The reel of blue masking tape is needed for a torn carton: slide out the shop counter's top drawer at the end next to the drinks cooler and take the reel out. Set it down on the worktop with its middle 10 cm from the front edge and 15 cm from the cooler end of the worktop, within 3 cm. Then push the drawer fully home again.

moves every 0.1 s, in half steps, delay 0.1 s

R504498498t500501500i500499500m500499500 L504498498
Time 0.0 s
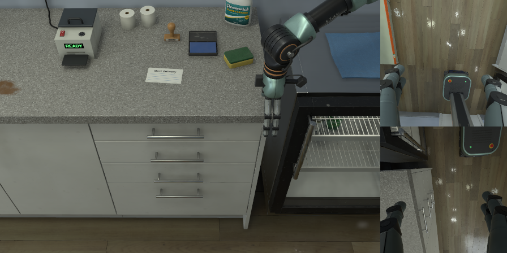C550 R553713441500600501498501400126t500425646i512574647m488574647e622622465 L487712272499600501500499600126t500575645i512426647m488426647e562681271

R496502499496502505500t500509500i500491500m500491500
R482510501490506513500t500512500i500488500m500488500
R468518503484508521500t500511499i500489499m500489499
R461524506480510527500t500508499i500490499m500490499
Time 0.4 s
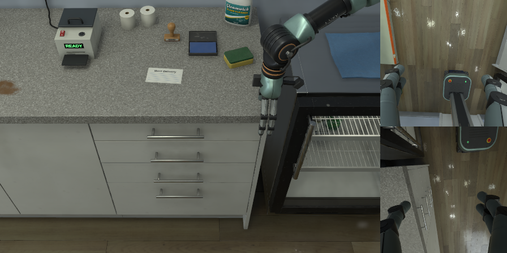C550 R549715441494600496495495400111t500435646i512563647m488563647e623625466 L487712272499600501500499600126t500575645i512426647m488426647e563681271

R462522507481512526500t500506500i500489500m500489500e541622518
R473514502487508520500t500506500i500488500m500488500e524598505
R488504499494504511500t500506500i500488500m500488500e509544502
Rt500507500i500488500m500488500e502510501
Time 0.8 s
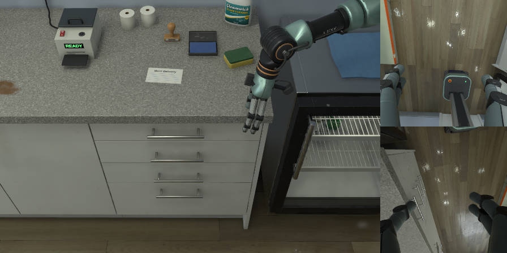C550 R541720442477596485490482402089t500444646i512550647m488550647e630647469 L487712272499600501500499600126t500575645i512426647m488426647e563681271

R505498496t500508500i500488500m500488500
Rt500509500i500488500m500488500
Rt500509500i500488500m500488500
Rt500509500i500495500m500495500
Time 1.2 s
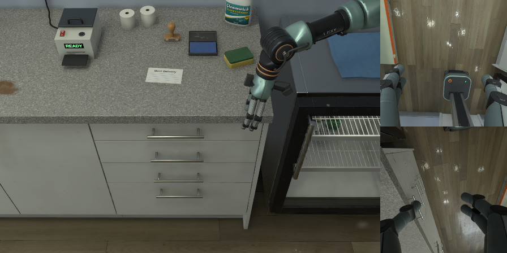C550 R540720442477596485490482402065t500453646i512536647m488536647e630648469 L487713272500600501500499600126t500575645i512426647m488426647e563681271

Rt500509500i500495500m500495500
Rt500512500i500496500m500496500
Rt500505500i500499500m500499500
Rt500510498i500491498m500491498
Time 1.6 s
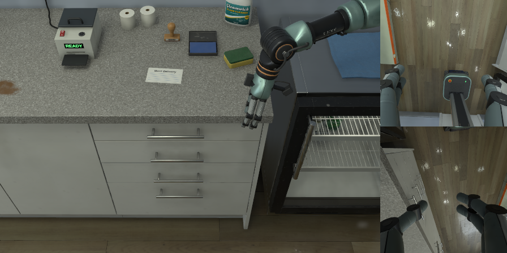C550 R540720442477596485490482402047t500465646i512529647m488529647e630648469 L487712272499600501500499600126t500575645i512426647m488426647e563681271

Rt500505500i500499500m500499500
Rt500509498i500493499m500493499
R496502499498502506500t500501501i500502501m500502501
R477508500492506514500e507548498
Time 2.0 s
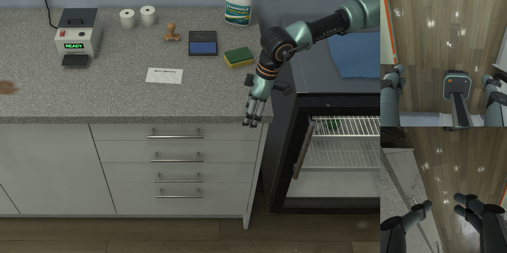C550 R540720442476596484490482402034t500473644i512524646m488524646e630648469 L487712272499600501500499600126t500575645i512426647m488426647e563681271

R463514502487512520500
R458520503484514525500t500499500i500502500m500502500 L501498498
R454522505481516528500
R452522504481518528500
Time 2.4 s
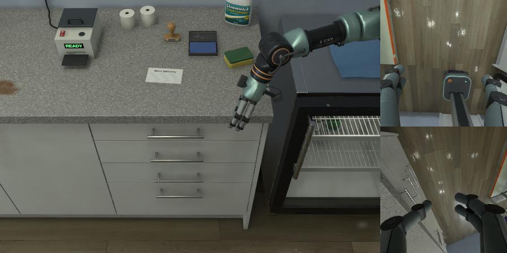C550 R530724442460589477485469406038t500471645i512527647m488527647e632658468 L487712272499600501500499600126t500575645i512426647m488426647e562681271

R454520505483518530500
R455518506484518531500
R457520508483520530500
R456518509484520528500
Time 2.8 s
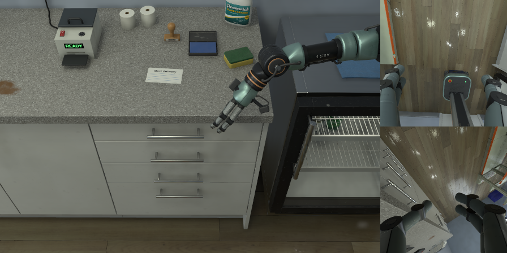C550 R518729444438574473481453414039t500471645i512528647m488528647e634672464 L487712272499600501500499600126t500575645i512426647m488426647e562681271

R460516510485520526500
R461516508486522529500
R464514508486524529500
R465512506485524526500
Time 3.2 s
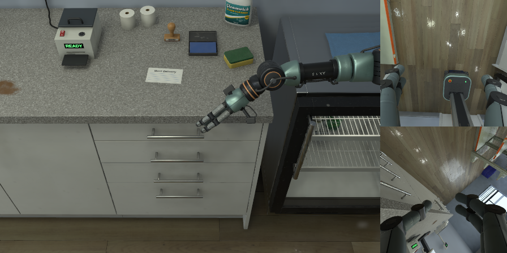C550 R508733446420556477480439423039t500471645i512528647m488528647e634686457 L487712272499600501500499600126t500575645i512426647m488426647e562681271

R468512506486524525500
R468512506488524526500
R470512507488526526500
R471510506486526525500
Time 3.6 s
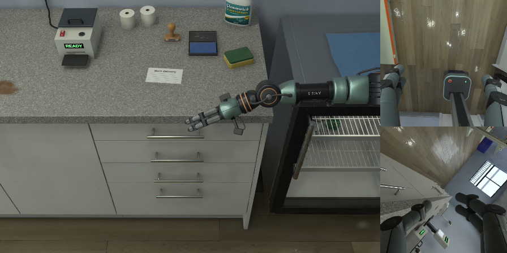C550 R499735449408537488480428434039t500471645i512528647m488528647e633699448 L487712272499600501500499600126t500575645i512426647m488426647e562681271

R474508505488526523500
R474506505488528523500
R476504505487530520500
R478504506487530520500
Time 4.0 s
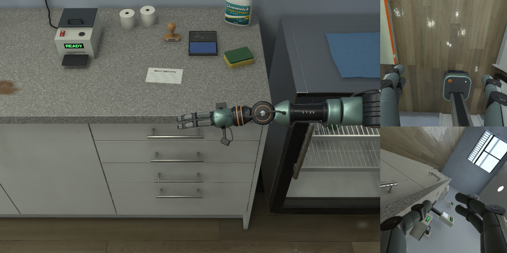C550 R492737451402520505481418446039t500471645i512528647m488528647e629708437 L487712272499600501500499600126t500575645i512426647m488426647e562681271

R481500506488530519500
R484500505487532518500
R485500506486534515500
R486500505488534513500
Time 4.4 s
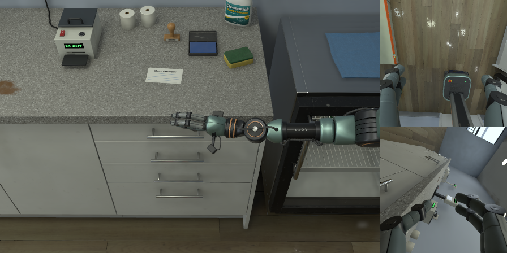C550 R487737453405507529482410461039t500471645i512528647m488528647e621715423 L487712272499600501500499600126t500575645i512426647m488426647e562681271

R488500503488534513500
R489496504486534512500
R492494504486534509500
R493492502486534509500
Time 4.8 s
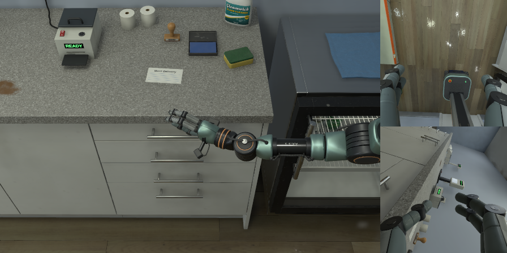C550 R485737455413503549482405473039t500471645i512528647m488528647e615717416 L487712272499600501500499600126t500575645i512426647m488426647e562681271

R493492502484534508500
R495488504482534507500
R499486502484534505500
R500486500482532504500
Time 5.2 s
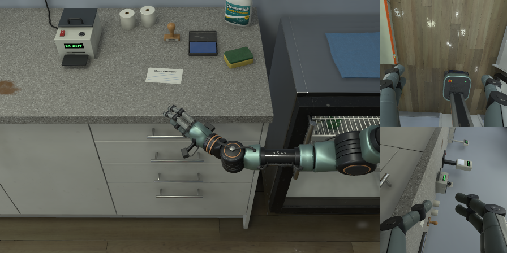C550 R483736457428506569482402490039t500471645i512528647m488528647e606717407 L487712272499600501500499600126t500575645i512426647m488426647e562681271

R500484500480532503500
R500484500480532503500
R501482498479532502500
R504480498477530500500
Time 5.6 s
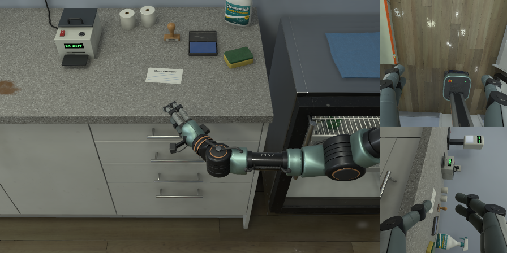C550 R483733458446516583485402508039t500471645i512528647m488528647e596713402 L487712272499600501500499600126t500575645i512426647m488426647e563681271

R504476495476528499500
R504476495477528498500
R504478495481522498500
R504484495486514499500
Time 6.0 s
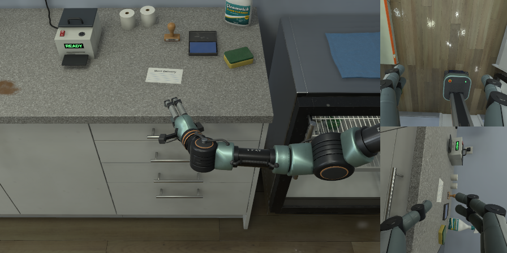C550 R484729457466532588488405530039t500471645i512528647m488528647e585706398 L487712272499600501500499600126t500575645i512426647m488426647e563681271

R502490497
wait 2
R503496500500500500500
hold
R503500500 L503500500
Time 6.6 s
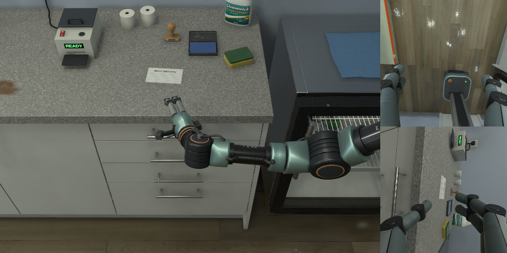C550 R484728457468535588488406533039t500471645i512528647m488528647e584705398 L487712272499600501500499600126t500575645i512426647m488426647e563681271

R503508500e494506498 L503508500e497506500
R503520500e494518498 L503520500e497518500
R503530500e496530499 L503532500e497530500
R503538500e496534499 L503538500e497536500
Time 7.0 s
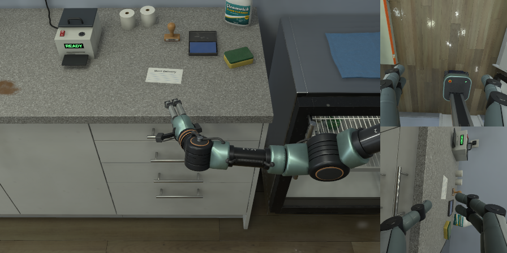C550 R484733457468535588489406533039t500471645i512528647m488528647e584709398 L487717272499600501500499600126t500575645i512426647m488426647e563686271

R503546500e494536498 L503548500e500540500
R503546500e494536498 L503546500e500540500
R503542500e494536498 L503542500e498538499
R503538500e494536498 L503538500e497536500
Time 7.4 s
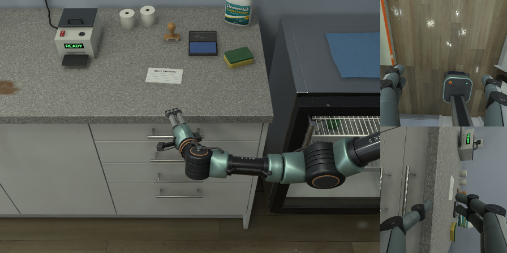C550 R484742457468535588489406533039t500471645i512528647m488528647e583716398 L487727272499600501500499600126t500575645i512426647m488426647e563693271

R503538500e494534498 L503538500e497536500
R503536500e494536498 L503536500e497536500
R503536500e496536499 L503538500e497536500
R503536500e496536499 L503536500e497536500
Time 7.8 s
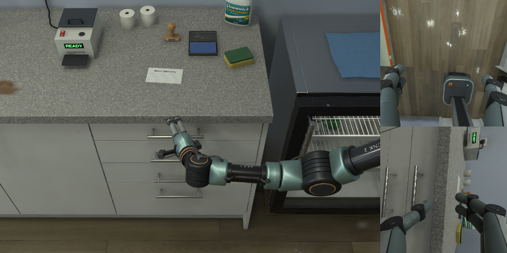C550 R484751457468535588489406533039t500471645i512528647m488528647e583725398 L487735272499600501500499600126t500575645i512426647m488426647e563702271

R503536500e496536499 L503536500e497536500
R503536500e494536498 L503538500e497536500
R503538500e494536498 L503540500e498538499
R503538500e494536498 L503540500e498536499
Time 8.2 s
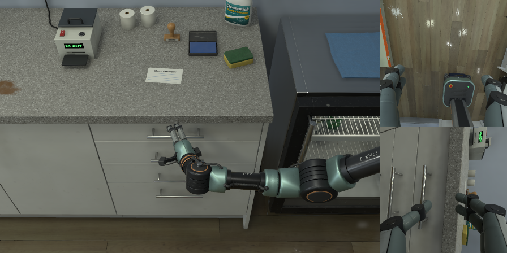C550 R484760457468535588489406533039t500471645i512528647m488528647e583734398 L487744272499600501500499600126t500575645i512426647m488426647e563711271

R503538500e496536499 L503538500e497536500
R503534500e496536499 L503534500e497534500
R503538500e496536499 L503536500e497536500
R503538500e494536498 L503538500e498536499
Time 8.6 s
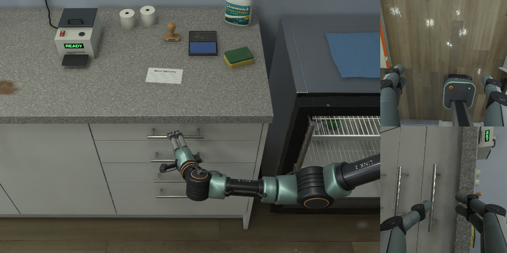C550 R484769457468535588489406533039t500471645i512528647m488528647e583743398 L487753272499600501500499600126t500575645i512426647m488426647e563720271

R503534500e496534499 L503536500e498534499
R503532500e496534499 L503534500e497534500
R503526500e496536499 L503526500e496530499
R503514500e494526501 L503514500e496520499
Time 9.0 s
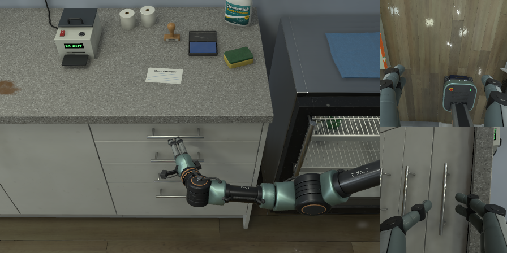C550 R484777457468535588488406533039t500471645i512528647m488528647e583751398 L487762272499600501500499600126t500575645i512426647m488426647e563728271

Re496508499
hold
R503498500
hold
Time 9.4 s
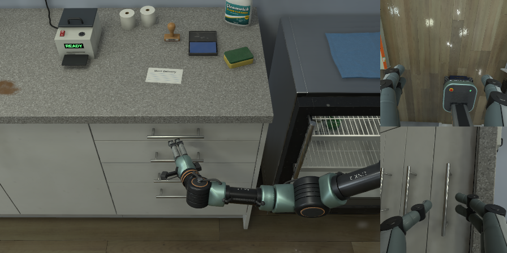C550 R484778457468535588489406533039t500471645i512528647m488528647e584755398 L487762272499600501500499600126t500575645i512426647m488426647e562731271

hold
R496508522
R489518544497502500500
R489522562
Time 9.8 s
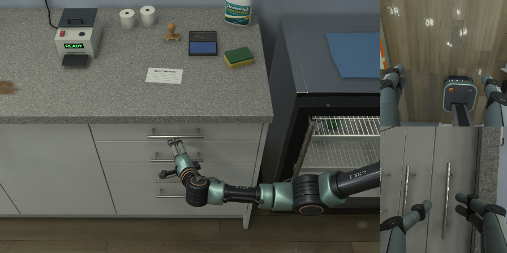C550 R483780460469535588489406533039t500471645i512528647m488528647e583754399 L487763272499600501500499600126t500575645i512426647m488426647e563731271

R490520567
R493514562
R497504550
R500498540
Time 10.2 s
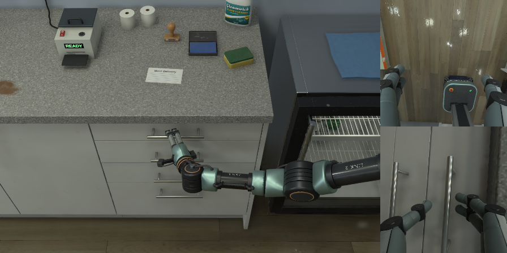C550 R481784475469536588489407534039t500471645i512528647m488528647e576745407 L487763272499600501500499600126t500575645i512426647m488426647e563731271

R502498531
R502496517
hold
hold
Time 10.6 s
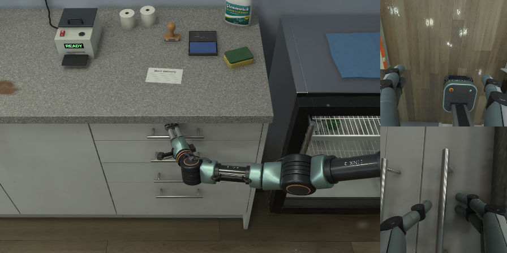C550 R480784479469536588489407534038t500471645i512528647m488526646e575743409 L487763272499600501500499600126t500575645i512426647m488426647e563731271

Rm500502501
Rt500504500i500496500m500498501
Rt500505500i500495500m500497501
Ri500495500m500496500
Rt500505500i500495500m500495500
Rt500505500i500495500m500495500
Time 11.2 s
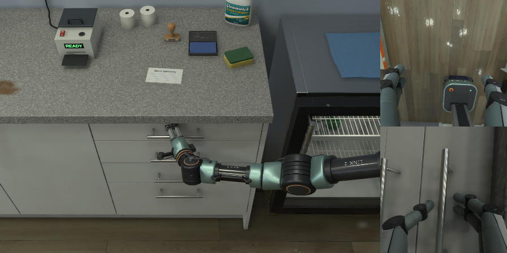C550 R480784480469536588489407534031t500476645i512524646m488523646e575743409 L487763272499600501500499600126t500575645i512426647m488426647e563731271

Ri500495500m500496500
Rt500505500i500495500m500496500
Rt500504500i500495500m500496500
Rt500504500i500495500m500496500
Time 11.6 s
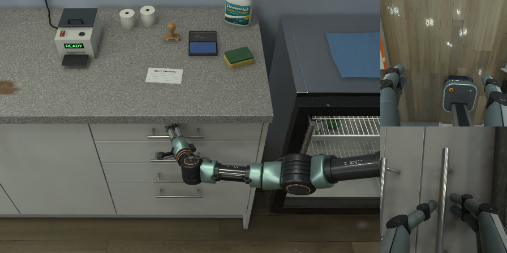C550 R480784480469536588489407535020t500481645i512518647m488518646e575743409 L487763272499600501500499600126t500575645i512426647m488426647e563731271

Rt500504500i500495500m500496500
Rt500504500i500495500m500496500
Rt500504500i500495500m500496500
Rt500505500i500495500m500496500
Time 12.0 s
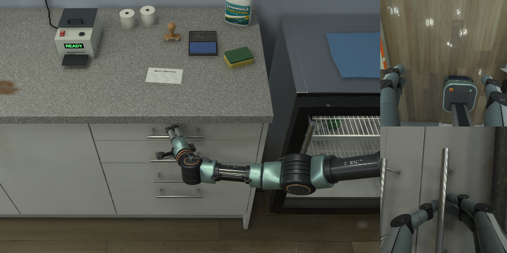C550 R480784480469536588489407535010t500486645i512512647m488513646e575743409 L487763272499600501500499600126t500575645i512426647m488426647e563731271

Rt500505500i500495500m500495500
Rt500505500i500495500m500495500
Rt500505500i500496500m500495500
R504496498t500501500i500499500m500499500
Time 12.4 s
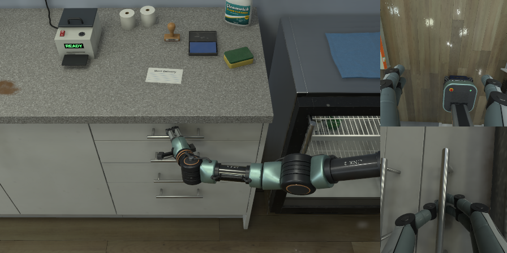C550 R480784480469536588489407535000t500491645i512507647m488508647e575743409 L487763272499600501500499600126t500575645i512426647m488426647e563731271

R503496490t500507496i500495497m500495497
R503496480t500517489i500487492m500488493
R503496472t500527482i500478487m500480489
R503494460t500527481i500475485m500481489
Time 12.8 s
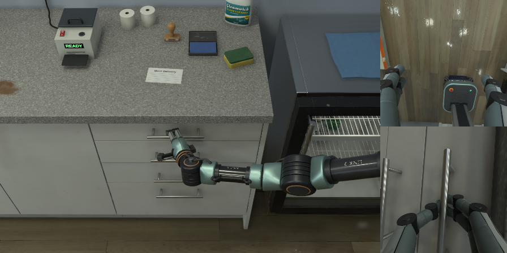C550 R481785479469536588489407535000t500495644i512505646m488503644e575743408 L487763272499600501500499600126t500575645i512426647m488426647e563731271

R501494428497498500500t500526483i500474485
R502494394t500526482i500475486
R500494373494498501500 L504500491
R499494374491498498500m500483490
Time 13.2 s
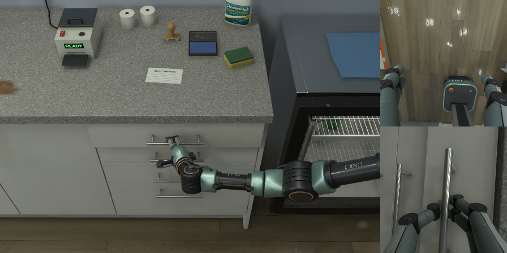C550 R480785468469538587489407536000t500498643i512504646m488500643e577748403 L487762272499600500500500600126t500575645i512426647m488426647e563732271

R499494387488500499500
R501492396489500502500 L502496504
R501492391489500502500
R501492386488498499500
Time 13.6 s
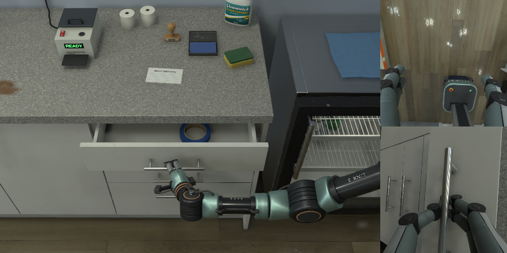C550 R480786444469544584489410543000t500498643i512502645m488500643e579751391 L487763272500600501500499600126t500575645i512426647m488426647e563731271

R500492383488498499500
R502492384487500500500
R503492390487500500500 L504498498
R503492402490500500500 L503498500
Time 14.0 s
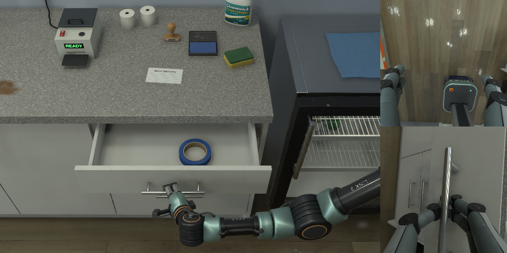C550 R480786420469552580489415551000t500498643i512502645m488500643e578750379 L487763272499600501500499600126t500575645i512426647m488426647e563731271

R502490424
R504490445
R504490471
hold
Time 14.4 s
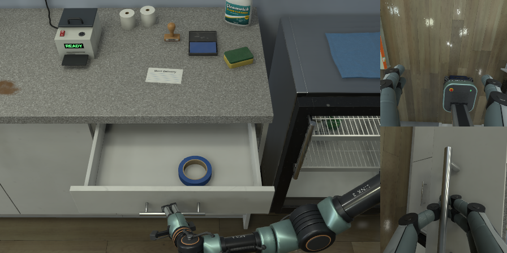C550 R479786403470555578489417555000t500498643i512501645m488500643e577747370 L487763272500600501500499600126t500575645i512426647m488426647e563731271

hold
R504490495t500519488i500484491m500487493
R503490492t500507496i500494497m500495498
R503490490t500499500i500501500m500501500
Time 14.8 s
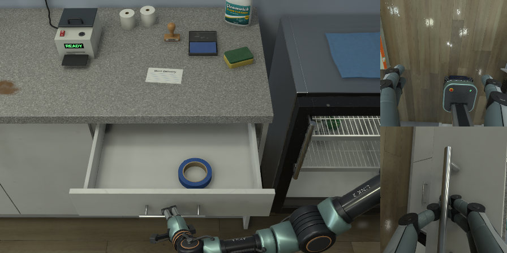C550 R479786402470555578489417555000t500498643i512502645m488500643e577746369 L487763272499600501500499600126t500575645i512426647m488426647e563731271

R503492490t500490501i500511500m500511501 L504498498
R504492488t500481501i500520500m500520502
R504494488497498500500t500475502i500525500m500528503
R502494487490496497500t500470501i500534499m500531502
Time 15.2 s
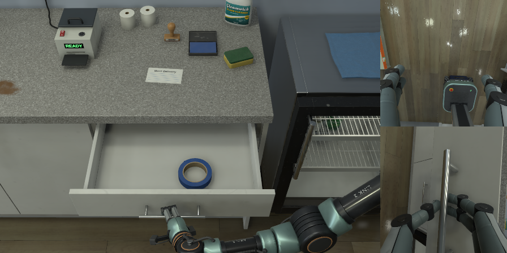C550 R480785400469555577489417555014t500483645i512515646m488514645e577746369 L487763271499600501500499600126t500575645i512426647m488426647e563731271

R499486484480496497500t500471501i500532500m500530501
R497470480472496497500t500471500i500529500m500530500
R494454475468496496500t500472500i500525501m500528500
R483432472466494495500t500472499i500524500m500524500
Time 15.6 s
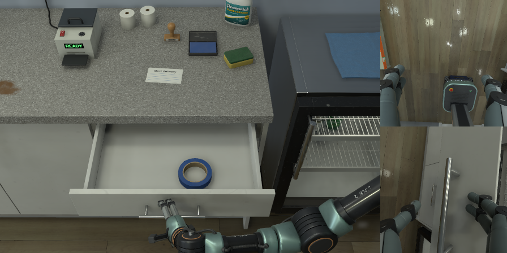C550 R479781395468568566486428568087t500447646i512553647m488551647e578746368 L487763272499600501500499600126t500575645i512426647m488426647e563731271

R476412475469492494500t500482499i500514500
R475400484469492494500i500509499m500514498
R482404497468494496500i500504500m500507499
R501418528465494496500m500503500
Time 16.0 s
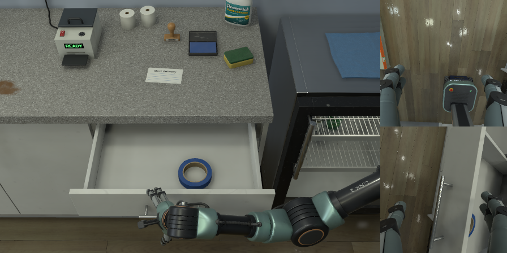C550 R473763390468583546479447582126t500425645i512573646m488574646e571738371 L487763271499600501500499600126t500575645i512426647m488426647e563731271

R524444558465494494500
R542474581469496494500
R551494593472498497500m500499500
R554508595475498496500
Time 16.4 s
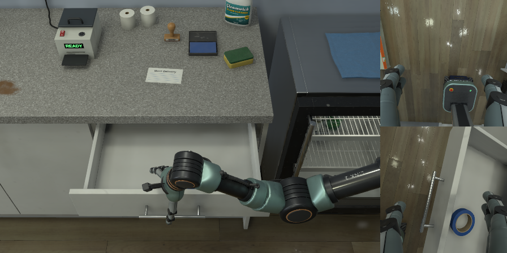C550 R479753403469592523475469591126t500425645i512574647m488575647e567736385 L487763272499600501500499600126t500575645i512426647m488426647e563731271

R554512595478498496500
R553512592478498496500
R551508593476498495500
R550508587478498496500
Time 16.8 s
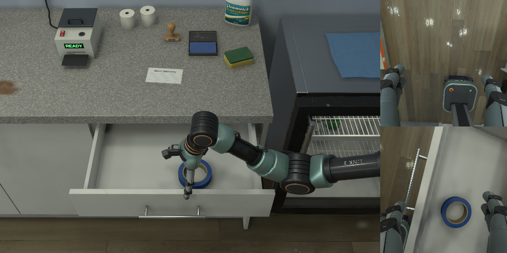C550 R492756425472596504472488595126t500425645i512574647m488574647e576742415 L487763272499600501500499600126t500575645i512426647m488426647e563731271

R549508584478498496500
R538506563482498497500
R526502542488500499500
R513500520
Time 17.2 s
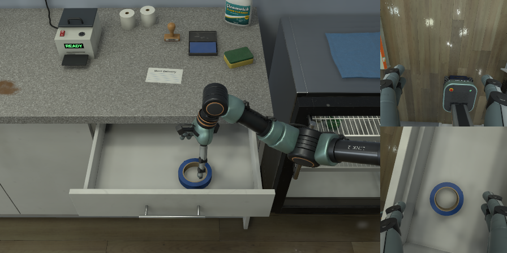C550 R500758439474596492471500596126t500425645i512574647m488574647e584740430 L487763272499600501500499600126t500575645i512426647m488426647e563731271

hold
hold
hold
hold
hold
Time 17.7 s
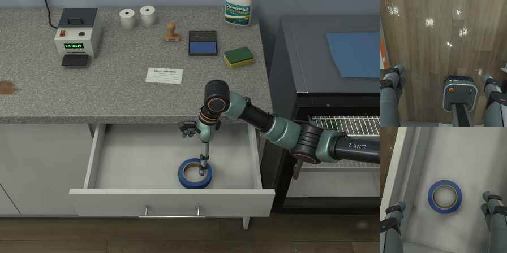C550 R500758441474596491471501596126t500425645i512574647m488574647e586739433 L487763272499600501500499600126t500575645i512426647m488426647e562731271

R504496498
R505496496
hold
hold
hold
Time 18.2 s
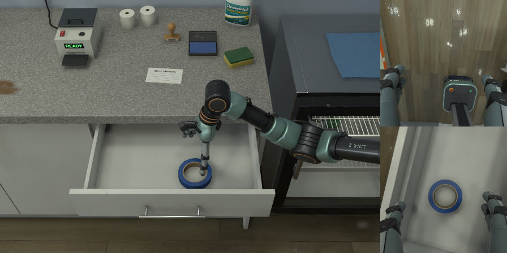C550 R501758440474596491471501596126t500425645i512574647m488574647e586739433 L487763272499600501500499600126t500575645i512426647m488426647e563731271

R503528500
R501562498
R500580500
R499586504
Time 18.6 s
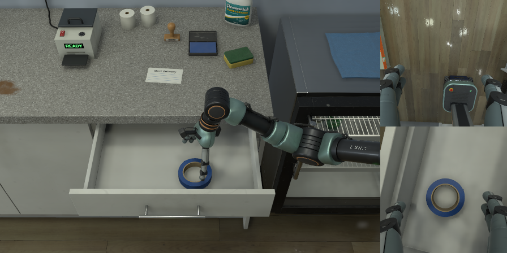C550 R501767440474596491471501596126t500425645i512574647m488574647e588742433 L487763272499600501500499600126t500575645i512426647m488426647e563731271

R502576504
R504564501
R506550499
R507536498
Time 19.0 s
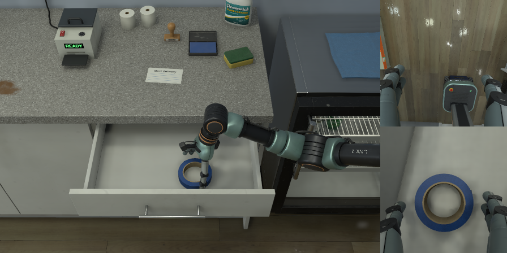C550 R501785441474596491471501596126t500425645i512574647m488574647e593748430 L487763272499600501500499600126t500575645i512426647m488426647e563731271

R504518498
hold
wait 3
R501498498t500505500i500496500m500496500
R503500500i500495500m500495500
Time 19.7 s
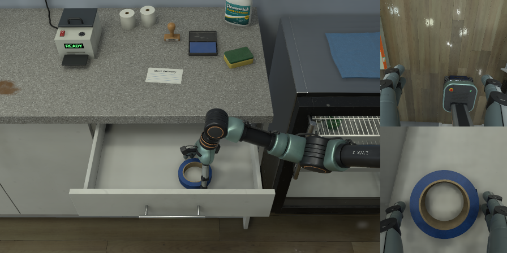C550 R501788441474596491471501596126t500425645i512574647m488574647e594749430 L487763272499600501500499600126t500575645i512426647m488426647e562731271

Rt500505500m500495500
Rt500504500i500496500m500496500
Rt500504500i500496500m500496500
Ri500496500m500496500
Rt500503500i500496500m500496500
R501496498i500496500m500496500
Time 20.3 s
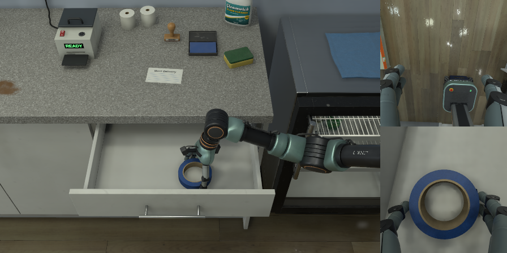C550 R501788441474596491471501596113t500434646i512565647m488564647e594749430 L487763272499600501500499600126t500575645i512426647m488426647e562731271

R501488498t500503500i500496500m500496500
R498476499t500503500i500497500m500496500
R491450498500502500500t500503500i500497500m500496500
R481426498500504500500t500498500i500497500m500501500
